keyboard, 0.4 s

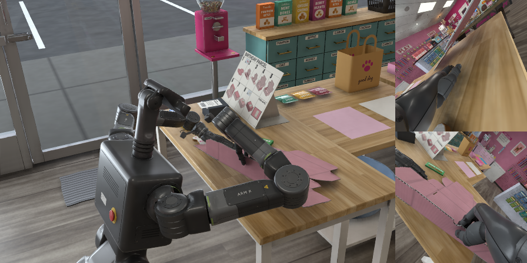R 125 797 1345, 0 100 0, 74 0 67, 0, tips 15 39 124, 20 50 126, 4 51 123, -12 50 121, -29 49 109. L 48 1015 1728, 26 95 -16, -80 30 52, 29, tips 56 -104 74, 27 -143 96, 4 -153 102, -17 -142 101, -39 -121 88. Base. Camera 1738, -2 45 89, 100 5 0

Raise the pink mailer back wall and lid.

L> d40 f2 w6 e7
